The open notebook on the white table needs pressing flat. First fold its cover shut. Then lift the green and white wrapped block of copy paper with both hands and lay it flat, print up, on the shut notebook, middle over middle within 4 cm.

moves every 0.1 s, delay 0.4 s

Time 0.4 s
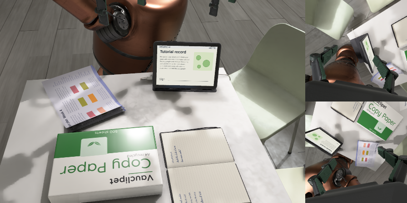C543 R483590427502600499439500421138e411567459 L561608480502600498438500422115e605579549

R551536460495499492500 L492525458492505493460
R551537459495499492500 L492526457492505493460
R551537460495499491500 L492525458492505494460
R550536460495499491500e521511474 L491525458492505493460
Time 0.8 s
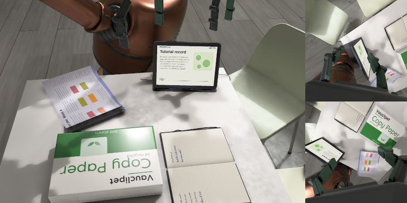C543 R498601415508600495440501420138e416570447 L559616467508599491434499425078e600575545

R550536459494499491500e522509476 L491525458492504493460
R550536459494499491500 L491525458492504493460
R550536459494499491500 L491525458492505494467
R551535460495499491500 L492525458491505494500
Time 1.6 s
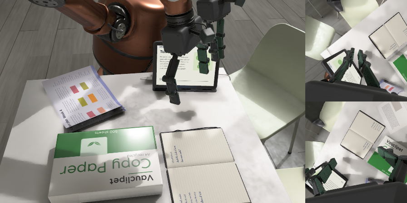C543 R531625389524596486442503419138e434571436 L554632440521595475426498432006e591582529

R551536460494499491500e537518480 L491525458492505493500
R551536460494499491500e538521480 L491526459492505494500
R551536459494499491500e539525480 L491527459492504494500
R550537459495499491500e541530479 L493529460492504494500
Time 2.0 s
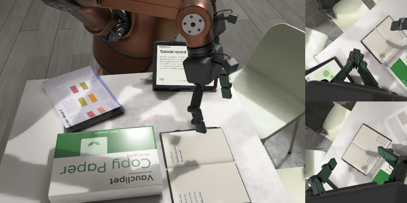C543 R547637376532593482442503418138e447574430 L551640426527590467423499436000e586588521

R548539459495498492500e539533482 L494531462493504495500
R542544460495499493500e538538481 L496534466494503496500
R534550462496499494500 L498538471496502497500
R524550467497500495500 L500537477
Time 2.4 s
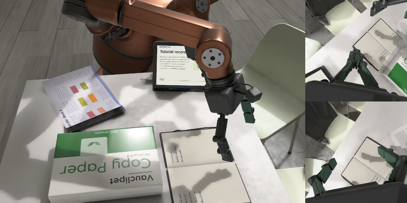C543 R563648363539589477444504418138e460581424 L549649413531586459420500440000e579594514

R514544475 L500531483
R507530484 L500521490
hold
L500504499
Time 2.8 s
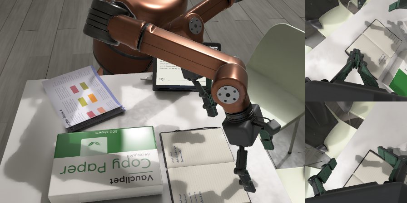C543 R575664351545586475445505417138e473593419 L548660403533582454418501442000e574602509

R501501500
hold
hold
R501511502 L500511502
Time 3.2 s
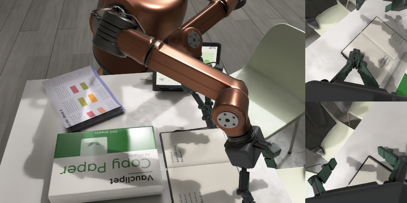C543 R576671346546585474445505417138e476597417 L548666400533582453418500442000e573606507

R501521504 L500521503
R501527505 L501526503
R500524504 L500523501e502509499
R500515504 L500516501
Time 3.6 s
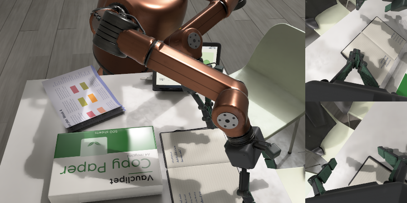C543 R576672346546585474445505417138e476597417 L548666400533582453418500442000e573607507

R499508505 L499510501
R499507508
R499507510
R498506512
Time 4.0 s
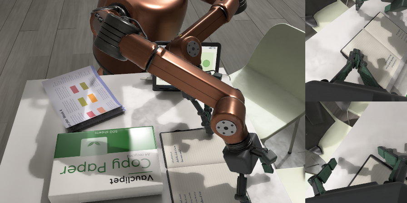C543 R577679347546585474445504417138e477599417 L548674400533582453418500442000e574610507

R498505511502500500500
R499502508
R499498506
R500490505
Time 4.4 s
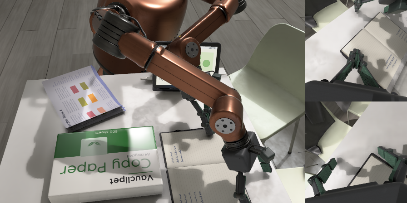C543 R576680349546584472445502416138e476598417 L548674400534581452418500442000e574610507

R500481505 L500507500
R500470506
R499463509
R499459513
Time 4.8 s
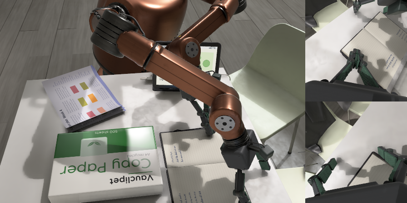C543 R576680351546585473447503415138e475597417 L548674401534582453418500442000e574610507

R498457518
R498457524e483482506
R497458529
R496461534
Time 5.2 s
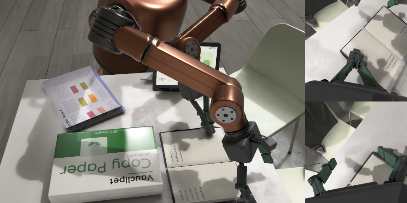C543 R576669352547584474447503415138e472594418 L548674401534582453418500442000e574610507

R496465539
R495472541
R495478541 L500506499
R495485539 L500502499
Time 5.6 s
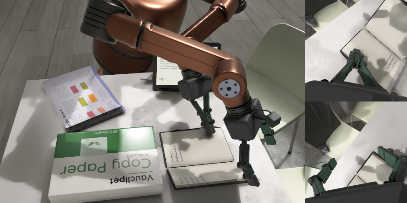C543 R575654359546584473446503416138e467588420 L548674401534582453418500442000e574610507

R495490536 L498496501
R496495534 L486487510
R496497533 L471478522
R495500535 L458473532e494476504
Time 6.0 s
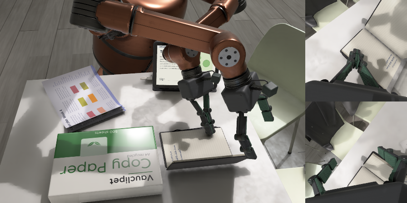C543 R574645372546584472446502416138e460583423 L548674401534582453418500442000e574610507

R495503537 L454477537e493477504
R495507539 L458484533e490480502
R495505539 L466490527e491486501
R496493531 L476492519
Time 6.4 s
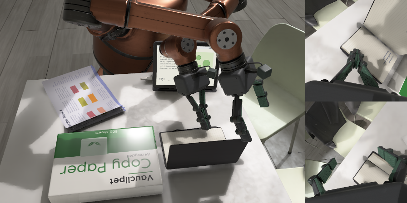C543 R572642382546584472445502416138e456581424 L541669406533582453418500443000e574606508

R498483519 L485495512
R500482506 L493498506
hold
hold
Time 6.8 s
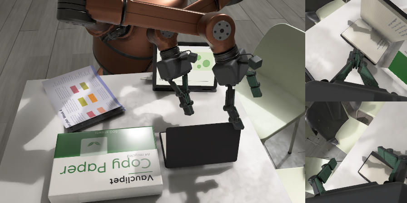C543 R571644394546585473445504416138e452580425 L529664415533582453418500442000e571601508

hold
hold
hold
R486502495499495502500 L497499498500503500540
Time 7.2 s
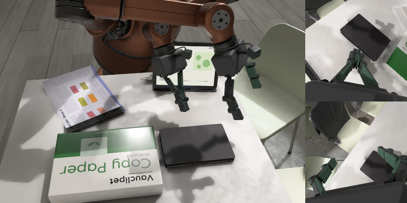C543 R571639396546585474445504416138e451579425 L527664417533582453418500442000e571600508

R471505489499490504500 L493499495500507500540
R451508480498483506500 L488498492501512500540
R438511475498478507500 L484498489501515500540
R431512472497475508500 L483497488501517500540
R428513472497474509500 L482497487501518500540
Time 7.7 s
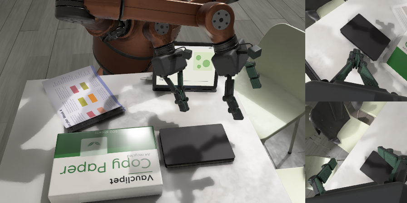C543 R569639395546585474447503415138e448581425 L527664416533582453418500443001e571600508

R427514471497474510500 L482497487501518500540
R427513471497473510500 L481498488502518501540
R426513470497473511500 L481498488502518501540e498504498
R426513471497473510500 L482498488502518501540e497502498
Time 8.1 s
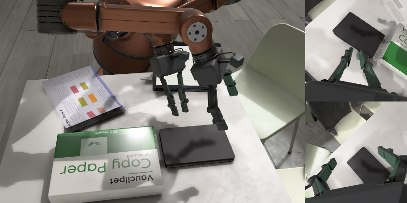C543 R550643387545588483468498405138e432592421 L522663413525583449410501457034e571601508

R426513471497474511500 L482498488501518500540e496504497
R426513470497474510500 L482498488501518500540e496505497
R426513470497474511500e484517503 L481499488501518500540
R426513470497474511500 L482498488501518500540
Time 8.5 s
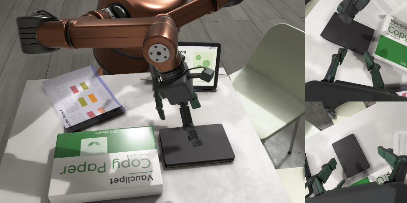C543 R527647377540591492498492400138e419604420 L516663409514584447403501476070e570603507

R426513470497474511500 L482499488501518501536
R426513470497474510500 L482499488501518501500
R426513470496474510500 L482500488501517501500
R426513470496474510500 L482500488501517500500
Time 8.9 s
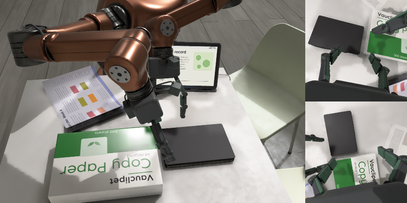C543 R503652367532595500528490405138e413612421 L510662404503585447400502496106e568605506

R426513470496474511500 L482501488501517500500
R426512470496474511500 L482500488501518500500
R426513470496474511500e499498501 L482500488501518500500
R427512470496475510500 L482500489501517500500
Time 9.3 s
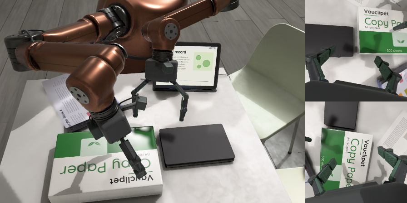C543 R480656358522598504555491417138e410616422 L505662400492586449401501516137e565608504

R437510475497478509500 L485500491501515500500
R452507480497483507500 L489500493500511501500
R471504488498490505500 L494500496500507501500
hold
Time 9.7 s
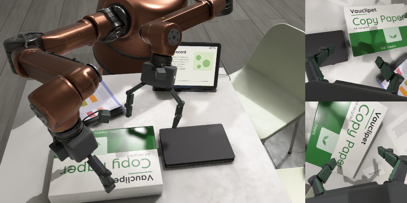C543 R456661348510599505578495437138e409616422 L499663396483586453406501535137e560611502

hold
R499498500
hold
hold
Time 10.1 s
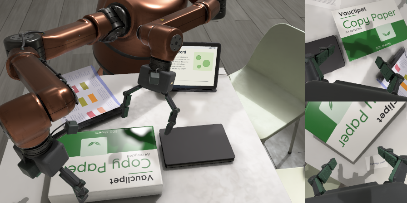C543 R441664341503600504588499453138e410616422 L495663394476587456412500547137e556613500

hold
hold
R501498501 L501498501
hold
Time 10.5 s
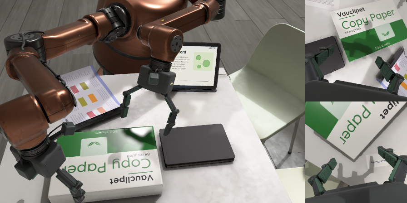C543 R441663341502600503588500453138e410616422 L495663394476587456412500547137e556613500

hold
R502507505 L499508502
R504517509 L498518502
R506528511 L496528500e500512498
R508531510 L493531497
R509525510 L492525494
R510517510500500500500 L490518493
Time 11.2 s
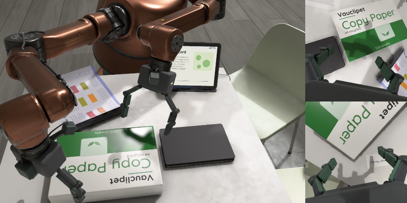C543 R441664342502600503588500453138e408617422 L495663394476587456412500547137e556614500

R510508511 L490509491
R510503510 L490504491
R510500510 L490500491
R510499509 L491499493
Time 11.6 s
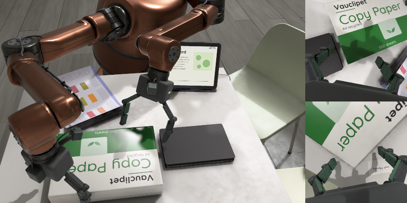C543 R444673345502600503588500453138e405622423 L493673393476587456412499547137e554618499

R509498510 L492497495
R510497510 L491496494
R510492510 L491491494
R510485509 L491484495
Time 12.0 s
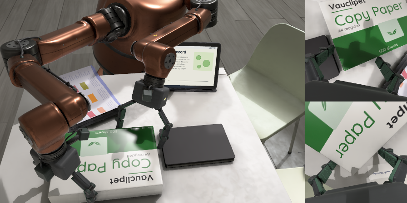C543 R446675347501600502588500452138e404623424 L491675390476587457412499547138e548620498

R510476509 L490475495
R510467509 L490466496
R511462510 L490464497
R511465509 L490468497
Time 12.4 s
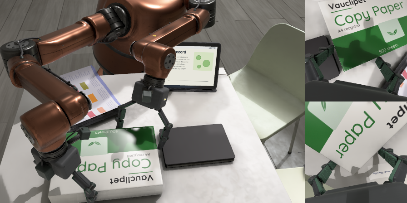C543 R446675347501600502587500451138e403624424 L491675390477588458412500548138e547620498

R510475508 L490477496
R510483508
hold
hold
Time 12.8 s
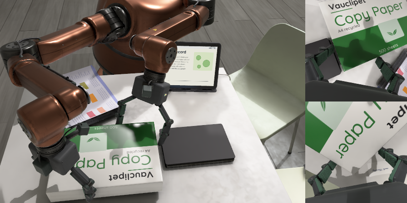C543 R446668347501600502587500451138e405622424 L491667390476588458412499548138e545616499

L490493496
hold
hold
R517488511 L497491498498499500500
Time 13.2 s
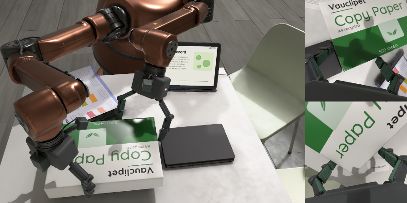C543 R446665347501600502587500451138e405621423 L491664389476588458412499548138e545615499

R525487513e506489498 L504490501e502492500
R538485517 L517488504500499499500
R548485520 L528488507501498499500
R559485523 L538488510502499498500
R566486524 L545489512503498497500
R570488526 L550490514504499497500
R572489527 L551491515504499497500e530492509
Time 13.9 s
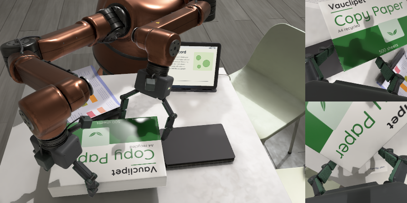C543 R450664348501600502587500451138e406619423 L496663391477589460413499548138e550613500

R572490527 L551492515504499497500
R572490527 L552493514504499497500
R572490527 L552493514504499497500
R572490527e542465497 L552493515504499497500
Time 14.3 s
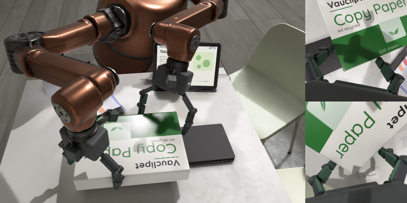C543 R468663353500600502587501451138e413612421 L513662396480592465412499548138e562612502

R572490527 L552492515504499497500
R571491527 L550492514504499496500e518493511
R565493525 L544494512503499497500
R556495523 L535497510502499497500
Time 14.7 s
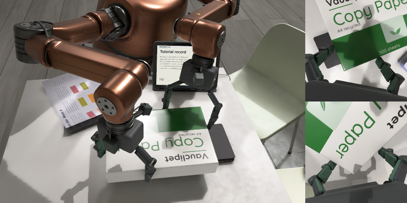C543 R487664359500600502587501451138e424601419 L533662401483595472412499548138e573611506

R543497519 L523500506
R532499516 L512502502500499499500
R522502513 L502504499
R515504511 L495506498
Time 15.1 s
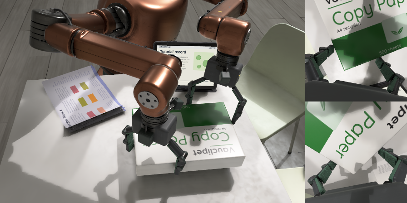C543 R506664364500600502587501451138e437593419 L552662407487597479412499548138e580610509

R512505510 L491507497
R510504510 L490506496
R510501510 L490503496
R510499510 L490500496
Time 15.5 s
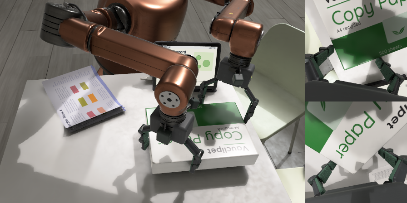C543 R513667366500600502587501451138e442592419 L559665409489598481412499548138e582612510

hold
hold
R509500509
L489499495
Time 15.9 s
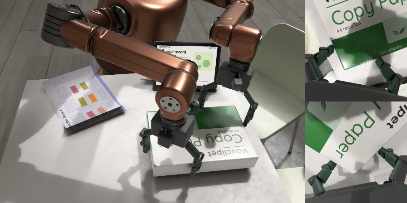C543 R514670366501600502587500451138e442592419 L559669410489598481412500548138e583614510

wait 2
R506499506 L493498499
R502499503 L497498502
R498498499 L501497506
R494496495 L505496509e513495509
